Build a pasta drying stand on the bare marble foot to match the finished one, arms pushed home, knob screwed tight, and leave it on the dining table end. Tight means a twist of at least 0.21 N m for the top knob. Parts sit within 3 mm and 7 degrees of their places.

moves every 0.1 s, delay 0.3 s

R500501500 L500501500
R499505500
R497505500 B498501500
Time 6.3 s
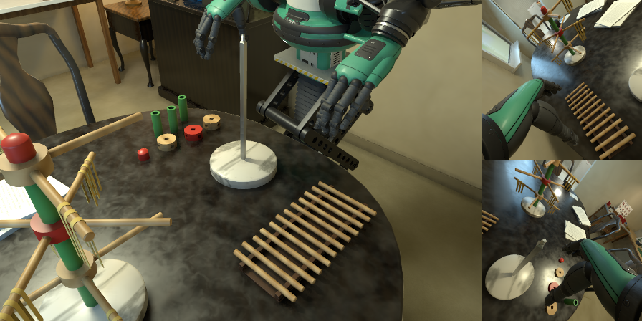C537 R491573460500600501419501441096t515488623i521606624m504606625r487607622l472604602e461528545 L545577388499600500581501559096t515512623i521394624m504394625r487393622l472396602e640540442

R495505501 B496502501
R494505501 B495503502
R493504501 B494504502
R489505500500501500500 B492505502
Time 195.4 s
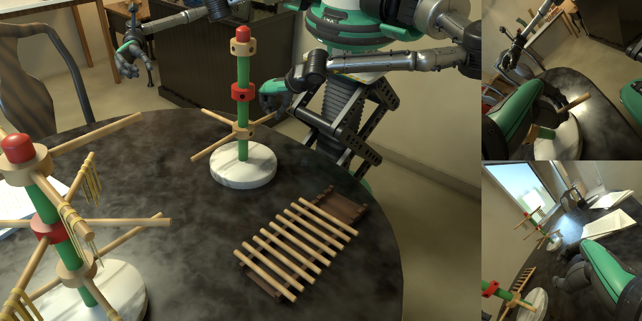C537 R428599489569525432430500429030t515524624i524569626m506569625r490540567l479539559e478584590 L521622465490599510568514428007t515465624i524444626m506443625r490457556l478458551e620561419

hold
hold
hold
hold
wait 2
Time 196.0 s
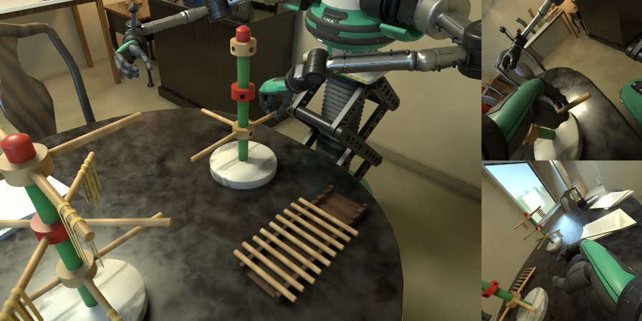C537 R428599489569525432430500429030t515524624i524569626m506569625r490540567l479539559e478584590 L521621465490599510568514428007t515465624i524444626m506443625r490457556l478458551e620561419

hold
hold
hold
Lt501488496
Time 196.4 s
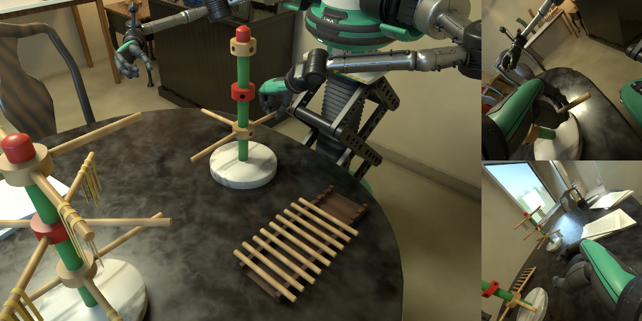C537 R428599489569525432430500429030t515524624i524569626m506569625r490540567l479539559e478584590 L521621465490599510568514428007t515465624i524444626m506443625r490457556l478458551e620561419

hold
hold
L498505498
L495505496500499500500
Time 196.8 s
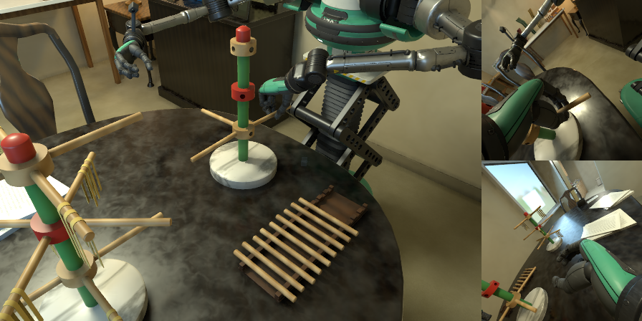C537 R428599489569525432430500429030t515524624i524569626m506569625r490540567l479539559e478584590 L521621465490599510568514428007t515465624i524444626m506443625r490457556l478458551e620561419

L494505496
L494504496500499500500e495498500
L495504496e496497500
L496504496e497498500
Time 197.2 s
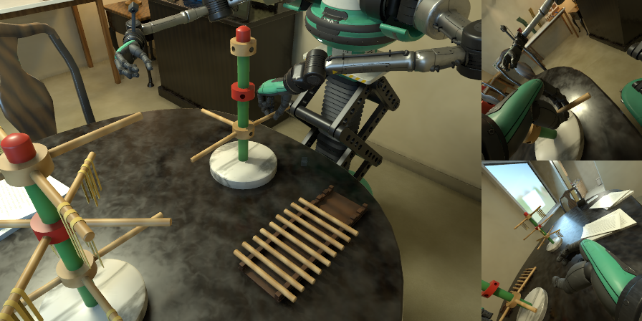C537 R428599489569525432430500429030t515524624i524569626m506569625r490540567l479539559e478584590 L520622464490599510569514429007t515465624i524444626m506443625r490457556l478458551e619561418

hold
L499505498
hold
hold
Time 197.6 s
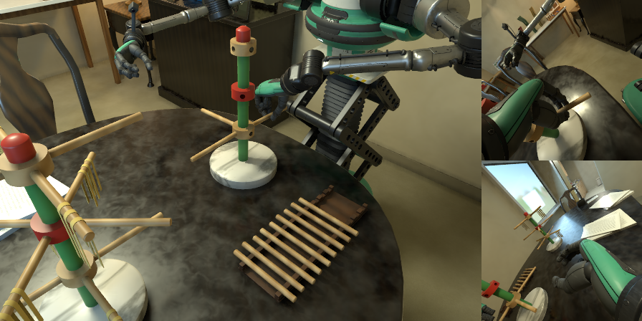C537 R428599489569525432430500429030t515524624i524569626m506569625r490540567l479539559e478583590 L518621463490599510569514429007t515465624i524444626m506443625r490457556l478458551e617560418

Lt500489497
L499504499t500495499i500503499m500502499
Lt500501500i500499500m500499500
hold
L499504499t500501500i499498500m500498500
Lt500502500i500498500m500498500
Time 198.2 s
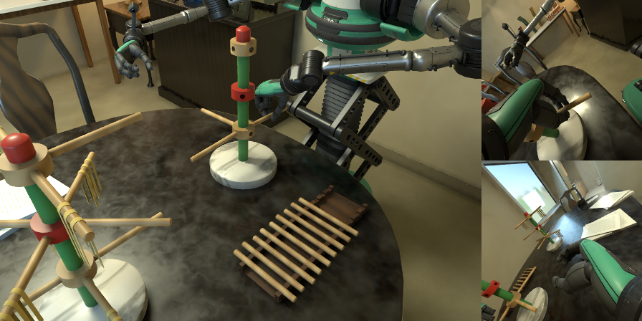C537 R428599489569525432430500429030t515524624i524569626m506569625r490540567l479539559e478583590 L518621463490599510569514429007t515466624i524444626m506443625r490457556l478458551e617560418

Lt500503500i500497500m500497500
Lt500508500i500490500m500492500r500502503l500500502
L501504500t500506500i500492500r500502506l501502505
L501499500t500503500r500502506l500501503
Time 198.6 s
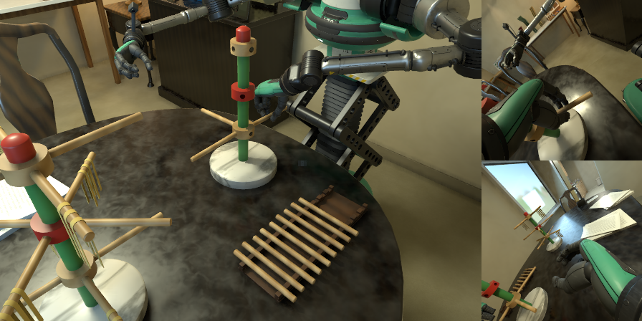C537 R428599489569525432430500429030t515524624i524569626m506569625r490540567l479539559e478583590 L518621462490599510569514429012t515468624i524441626m506440626r490457556l478458551e617560418

L502490499t500496500i500504499m500502500r500501507l501502506
L504484497500499500500t500495499i500504499m500502499r500500505
L507481496500497500500t500498500i500502500m500501500
L513483493500492501500t500499500i500501500m500501500
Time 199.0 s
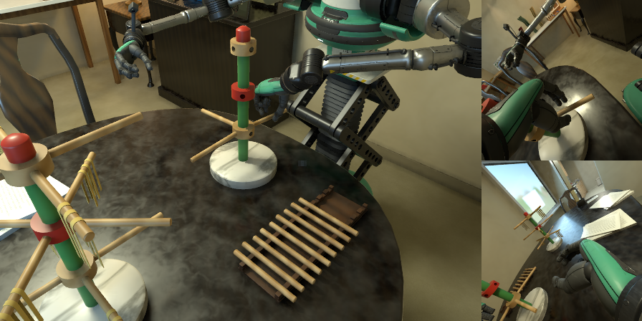C537 R428599489569525432430500429030t515524624i524569626m506569625r490540567l479539559e478583590 L518620462490599510569514429026t515474624i524433626m506433626r490460562l478460555e618560418

L518488489501486501500t500496499i500502499m500503499r500500499
L521494485501482501500t500501500i500501500m500501500
L521498483501481501500t500499500i500501500r500499500
L518502481501481501500t500496500i500502500m500502500r500500499l500500499
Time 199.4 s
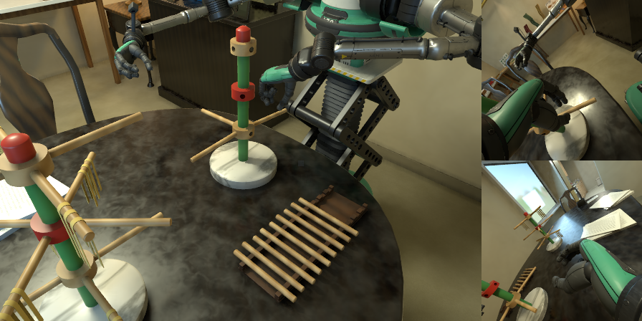C537 R428599489569525432430500429030t515524624i524569626m506569625r490540567l479539559e478583590 L522610460488599509575515435019t515470624i524437625m506435625r490460566l479461559e624557419

L516505479501481501500t500501500i500501500m500500501
L514508477500481501500t500501500i500499500m500501500r500500501l500500501
L513511476500480501500i500499500l500500501
L511513474500480501500r500500501
